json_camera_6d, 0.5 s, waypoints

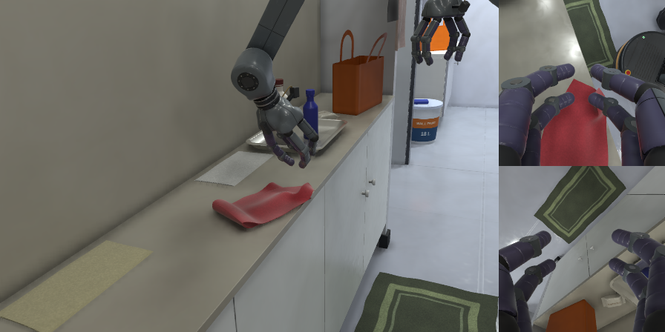R 559 -322 1280, 7 93 36, -95 17 -26, 79, tips 22 -49 176, 22 49 176, -22 49 176, -22 -49 176. L 129 -27 1103, 47 68 57, 66 16 -73, 20, tips 22 20 176, 22 -19 176, -22 -19 176, -22 19 176. Camera 1320, -7 -93 -36
{"right": {"position": [0.559, -0.322, 1.280], "rotation": [0.307, 0.323, -0.895, -0.949, 0.169, -0.265], "gripper": 0.079, "thumb": [0.022, -0.049, 0.176], "index": [0.022, 0.049, 0.176], "middle": [-0.022, 0.049, 0.176], "ring": [-0.022, -0.049, 0.176]}, "left": {"position": [0.129, -0.027, 1.103], "rotation": [0.584, -0.721, 0.374, 0.662, 0.156, -0.733], "gripper": 0.020, "thumb": [0.022, 0.020, 0.176], "index": [0.022, -0.019, 0.176], "middle": [-0.022, -0.019, 0.176], "ring": [-0.022, 0.019, 0.176]}}

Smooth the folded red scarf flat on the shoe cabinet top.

{"right": {"position": [0.559, -0.322, 1.280], "rotation": [0.307, 0.324, -0.895, -0.949, 0.170, -0.264], "gripper": 0.080, "thumb": [0.022, -0.050, 0.176], "index": [0.022, 0.049, 0.176], "middle": [-0.022, 0.049, 0.176], "ring": [-0.022, -0.049, 0.176]}, "left": {"position": [0.129, -0.029, 1.103], "rotation": [0.575, -0.730, 0.370, 0.686, 0.183, -0.705], "gripper": 0.009, "thumb": [0.022, 0.014, 0.176], "index": [0.022, -0.014, 0.176], "middle": [-0.022, -0.015, 0.176], "ring": [-0.022, 0.014, 0.176]}}
